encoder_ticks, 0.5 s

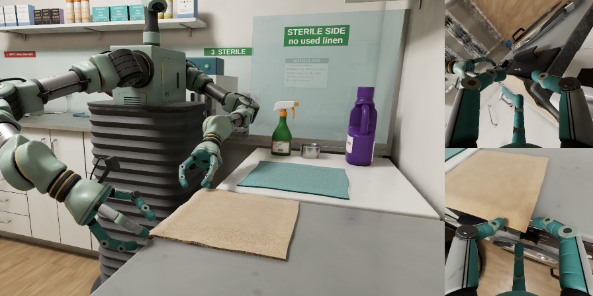R joints 121 119 -136 89 -57 46 -148, 336 -606 854, 78 29 -56, 1 -90 -44, 56, tips 0 -36 147, 31 18 147, -31 18 146. L joints 66 -9 -99 90 55 -39 25, 347 -339 859, 4 -81 -59, 17 58 -79, 51, tips 0 33 147, 29 -16 146, -29 -16 146. Torso joints 358. Camera 655 -1090 1142, -29 93 -21, 95 30 2
3420,3396,496,3060,1396,2574,359,56,0,-36,147,31,18,147,-31,18,146,2800,1949,924,3074,2671,1600,2337,51,0,33,147,29,-16,146,-29,-16,146,358

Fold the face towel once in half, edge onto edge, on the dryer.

3464,3384,455,3057,1413,2550,360,56,0,-36,147,31,18,146,-31,18,146,2808,1899,914,3006,2697,1623,2308,51,0,33,147,29,-16,147,-29,-16,146,358
